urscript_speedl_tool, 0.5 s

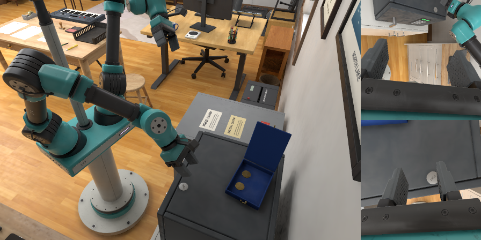R 29 655 475, 55 78 -29, -44 -2 -90, 46. L -47 433 905, 31 64 -71, -48 -54 -69, 94. Camera 754, 0 68 73, 100 0 0

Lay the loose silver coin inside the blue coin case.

speedl(in_tool([-0.036, 0.024, 0.015, -0.01, -0.03, 0.01]), a=5) # right
rq_move(129) # right
speedl(in_tool([0.000, 0.000, 0.000, 0.00, 0.00, 0.00]), a=5) # left
rq_move(0) # left
